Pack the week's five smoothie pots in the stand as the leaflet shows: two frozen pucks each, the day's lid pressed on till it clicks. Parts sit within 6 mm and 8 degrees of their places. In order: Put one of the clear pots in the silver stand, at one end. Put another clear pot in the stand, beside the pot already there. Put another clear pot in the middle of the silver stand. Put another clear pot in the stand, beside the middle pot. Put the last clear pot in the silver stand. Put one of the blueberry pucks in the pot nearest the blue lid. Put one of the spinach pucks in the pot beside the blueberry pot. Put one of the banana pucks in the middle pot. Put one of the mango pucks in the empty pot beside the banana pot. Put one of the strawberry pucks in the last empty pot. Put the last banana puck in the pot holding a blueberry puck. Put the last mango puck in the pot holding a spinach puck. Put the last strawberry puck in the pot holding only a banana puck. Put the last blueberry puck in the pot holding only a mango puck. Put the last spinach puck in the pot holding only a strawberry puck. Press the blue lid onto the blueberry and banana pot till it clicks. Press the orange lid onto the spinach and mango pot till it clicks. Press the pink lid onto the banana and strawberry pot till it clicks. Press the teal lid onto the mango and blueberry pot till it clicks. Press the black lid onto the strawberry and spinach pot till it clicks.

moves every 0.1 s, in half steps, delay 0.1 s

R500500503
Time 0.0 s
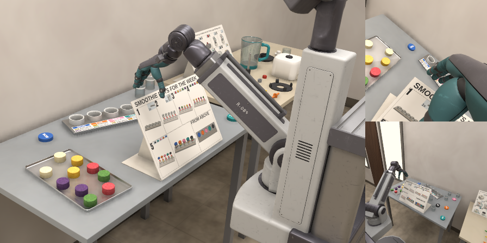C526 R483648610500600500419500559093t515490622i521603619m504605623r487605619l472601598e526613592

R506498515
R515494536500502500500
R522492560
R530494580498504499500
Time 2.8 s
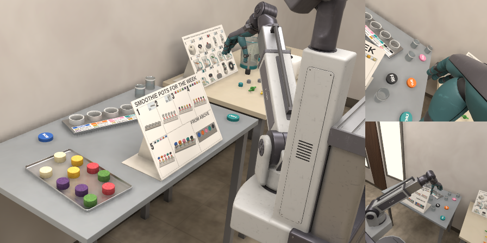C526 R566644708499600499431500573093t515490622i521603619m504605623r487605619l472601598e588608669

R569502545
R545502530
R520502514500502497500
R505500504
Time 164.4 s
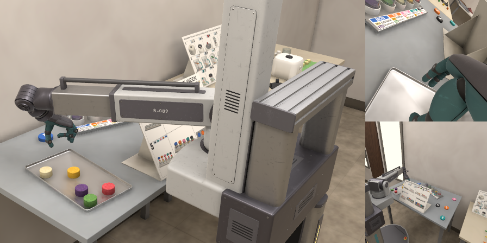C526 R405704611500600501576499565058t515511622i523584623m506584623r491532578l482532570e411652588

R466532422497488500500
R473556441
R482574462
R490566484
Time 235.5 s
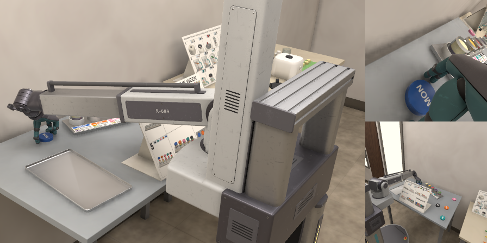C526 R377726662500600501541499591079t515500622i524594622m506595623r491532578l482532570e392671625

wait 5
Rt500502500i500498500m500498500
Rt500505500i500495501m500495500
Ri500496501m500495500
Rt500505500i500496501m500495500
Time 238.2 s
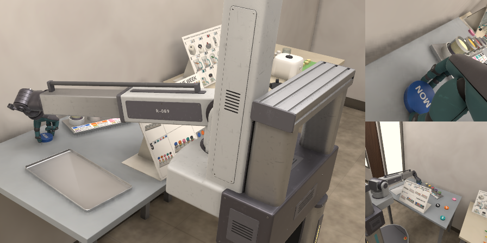C526 R378725662500600501541499591051t515512622i524579623m506578623r492530572l483531562e393671625

R499482502
R502460501500502500500r500499496l500500498
R502440501499504502500
R502428501497504500500r500500496
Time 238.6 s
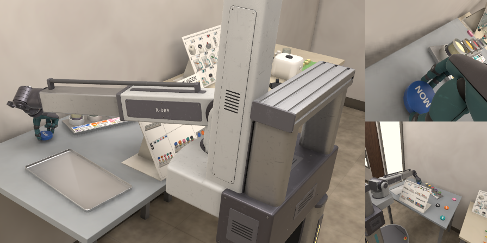C526 R377721661500600501541499591051t515512622i525579623m506578623r492529568l484531558e393667625

R502426501498504499500
R503426505500506500500
R510426516500508500500r500500497
R520434529498508499500
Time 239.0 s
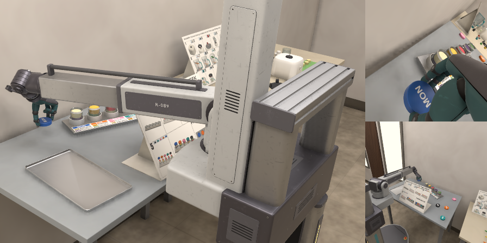C526 R378705661500600500544500590051t515512622i525579623m506578623r492529566l483531557e392653626

R531456547498514499500
R539474559500518500500
R543490564500518500500
R544496566500518500500
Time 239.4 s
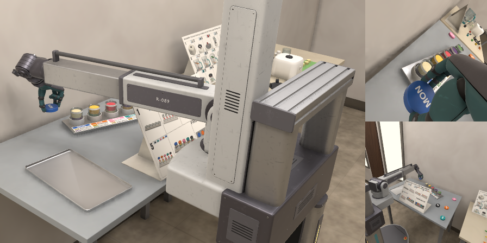C526 R384695670500600499553501585051t515512622i525579623m506578623r492529565l483531557e395644635

R544498566500518500500
R546500564501516498500
R544502566501516498500
R541508566500516500500
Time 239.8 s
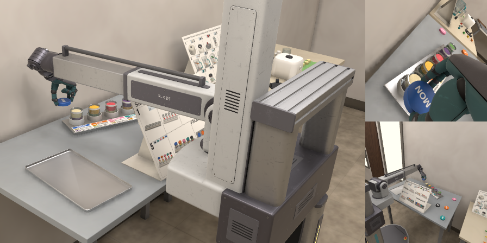C526 R393694684500600499564501577051t515512622i525579623m506578623r492528565l483531557e401643648

R535526555500514500500
R526544540500510500500
R513542522
R505528507
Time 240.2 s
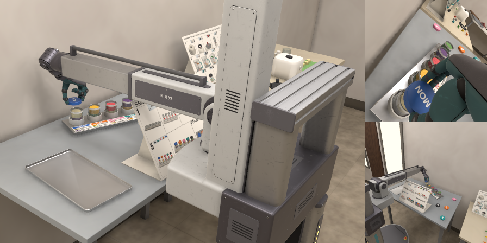C526 R401700696500600499571501570051t515512622i525579623m506578623r492528565l483531557e405648660

R502514501501500498500
hold
hold
hold
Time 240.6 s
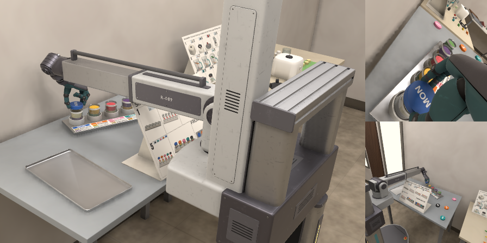C526 R402704697500600500572500570051t515512622i525579623m506578623r492528565l483531557e405652661

R500502500
R500506500
R501508498
R501508498
R501508498
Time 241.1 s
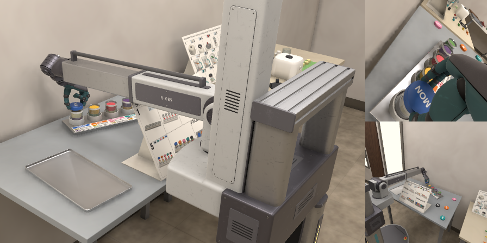C526 R402705697500600500572500570051t515512622i525579623m506578623r492528565l483531557e405653661

R501506498
R501504498
R502504501
R500504503
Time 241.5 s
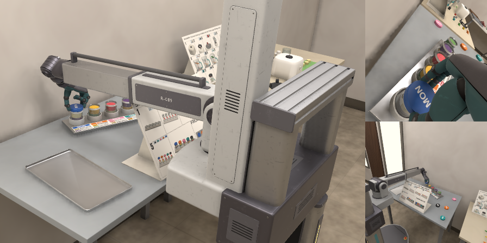C526 R402706696500600500572500570051t515512622i525579623m506578623r492528565l483531557e405654660

R500504503
R502506501t502522495i497486498
R502506501
R502504501
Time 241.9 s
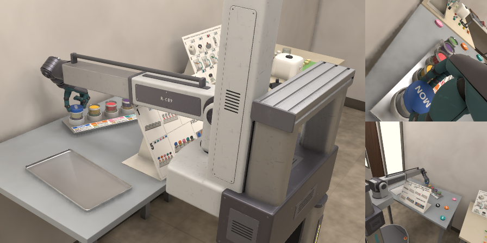C526 R402707696500600500572500570051t515512622i524579623m506578623r492528565l483531557e405655660

R500504500
R500504500
R500504500
R499504502
